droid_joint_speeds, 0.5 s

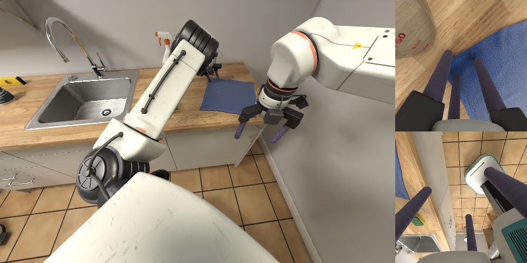R joints 127 19 79 109 94 98 -125, 431 53 1112, 0 0 -100, 0 -100 0, 116. L joints 112 6 -34 56 75 -57 -19, 832 468 932, 43 -11 -90, 23 -95 22, 51. Torso joints 728. Camera 112 45 1475, 45 35 -82, 62 -79 0

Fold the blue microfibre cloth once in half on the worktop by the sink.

[0.00, 0.00, 0.00, 0.00, 0.00, 0.00, 0.00, 0.00, 0.05, -0.04, 0.02, 0.12, 0.01, 0.05, -0.06, 0.75, 0.000]
